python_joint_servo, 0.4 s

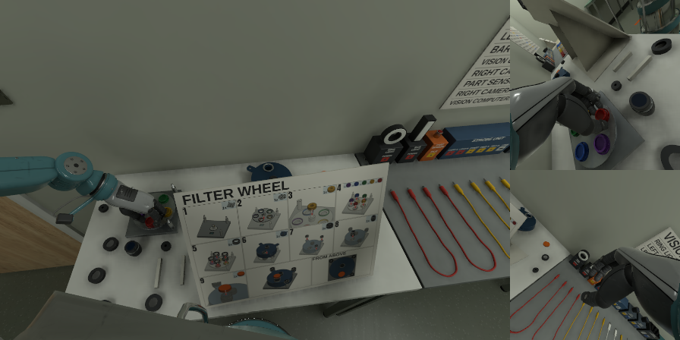R joints 41 56 5 99 70 -98 -12, 471 -439 343, 0 0 -100, 92 39 0, 34, tips 15 22 124, 24 71 125, 6 71 125. L joints 69 74 -106 96 128 -37 -91, 346 345 40, 0 0 -100, -18 98 0, 21, tips 14 -25 125, 25 -63 125, 6 -60 124. Torso joints 371. Base. Head 10 52. Camera 121 13 620, 60 11 -79, 18 -98 0
right.servo_j([0.710, 0.978, 0.079, 1.723, 1.229, -1.715, -0.204])
right.gripper.move(0.034)
right.move_thumb(0.015, 0.022, 0.124)
right.move_index(0.024, 0.071, 0.125)
right.move_middle(0.006, 0.071, 0.125)
left.servo_j([1.208, 1.298, -1.858, 1.676, 2.229, -0.652, -1.582])
left.gripper.move(0.021)
left.move_thumb(0.014, -0.025, 0.125)
left.move_index(0.025, -0.063, 0.125)
left.move_middle(0.006, -0.060, 0.124)
torso.move(0.371)
base.move(0.000, 0.000, 0.000)
head.move(0.181, 0.909)

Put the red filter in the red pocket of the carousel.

right.move_thumb(0.015, 0.022, 0.125)
right.move_index(0.023, 0.071, 0.125)
right.move_middle(0.006, 0.072, 0.126)
left.servo_j([1.206, 1.294, -1.859, 1.673, 2.229, -0.650, -1.583])
left.gripper.move(0.047)
left.move_thumb(0.015, -0.016, 0.124)
left.move_index(0.025, -0.075, 0.125)
left.move_middle(0.006, -0.081, 0.125)
